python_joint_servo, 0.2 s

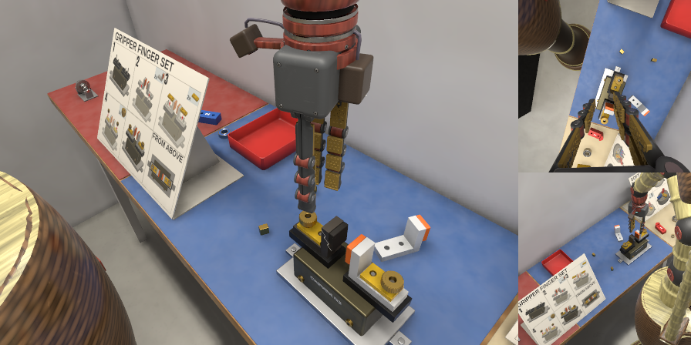R joints 39 6 34 107 -1 33 47, 386 -289 250, -1 0 -100, 100 9 -1, 37. Torso joints 407. Camera 100 -436 554, 58 47 -66, 57 -82 -9
arm.servo_j([0.680, 0.106, 0.593, 1.873, -0.015, 0.574, 0.818])
arm.gripper.move(0.037)
torso.move(0.407)

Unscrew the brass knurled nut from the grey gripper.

arm.servo_j([0.596, 0.158, 0.607, 1.835, -0.001, 0.538, 1.056])
